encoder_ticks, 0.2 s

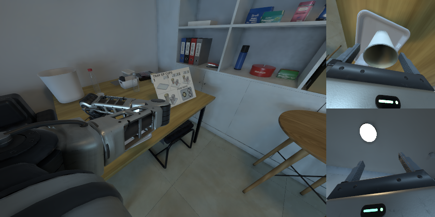R joints 80 114 -4 112 -2 -22 -94, 83 -425 902, 23 -2 97, -50 -86 10, 97. L joints 73 2 99 112 -62 -95 -124, 268 518 96, 20 -2 -98, 15 99 1, 110. Torso joints 396. Base. Head 38 35. Camera 109 54 536, 65 50 -57, 62 -79 0
2959,3348,2000,3322,2020,1801,979,97,2882,2073,3170,3321,1347,968,641,110,396,0,0,2048,2480,2446

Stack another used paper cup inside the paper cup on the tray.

2959,3348,1999,3322,2020,1802,979,97,2893,2073,3152,3330,1330,953,640,110,396,0,0,2048,2480,2446
